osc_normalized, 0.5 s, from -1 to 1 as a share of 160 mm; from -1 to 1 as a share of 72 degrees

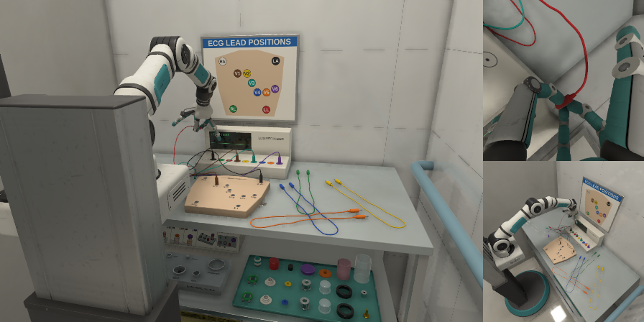R 848 124 167, 33 33 -89, 94 -1 34, 12, tips 0 -12 130, 107 -34 134, 8 10 131, -9 14 136, -111 -36 131. Base. Camera -583 -430 570, 91 22 -35, 23 -97 -3

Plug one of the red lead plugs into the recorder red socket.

[-0.006, -0.058, 0.056, -0.095, 0.001, -0.033, 1.00, 0.000, 0.000, 0.000, 0.000, 0.000, 0.000, 0.000, 0.000, 0.000, 0.000, 0.000, 0.000, 0.000, 0.000, 0.000, 0.000, 0.000, 0.000]
